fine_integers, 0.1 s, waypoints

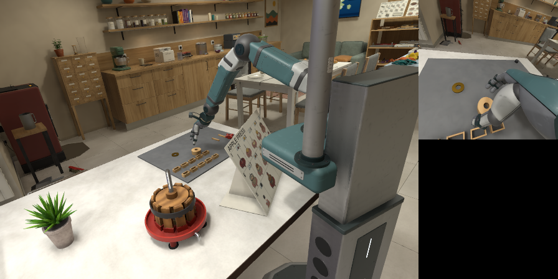R 681 236 96, -1 43 -90, 95 -27 -14, 70, tips 15 4 124, 24 89 126, 6 89 125. Base. Camera -476 643 656, 83 -36 -42, -43 -90 -9
68142,23616,9614,-22210,-16278,-3600,6997,1511,411,12445,2372,8922,12563,616,8895,12527,0,0,0

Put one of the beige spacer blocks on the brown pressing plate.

69672,22000,6464,-22536,-15808,-4195,7032,1518,419,12447,2366,8867,12520,560,8959,12520,12,1,9
